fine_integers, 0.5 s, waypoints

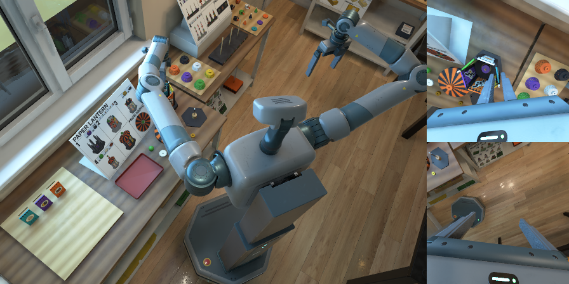R 360 -484 475, 0 0 -100, 0 -100 0, 128. L 799 122 163, 0 0 -100, 89 -45 0, 20. Base. Camera -291 456 1490, 42 -28 -87, -41 -91 9
36036,-48369,47511,-31391,-14,34,12800,79868,12225,16289,-26786,-16394,39,1977,0,0,0

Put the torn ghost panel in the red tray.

36049,-48371,47504,-31402,-14,18,12800,79743,12438,12998,-26773,-16428,41,1977,4,-10,-2
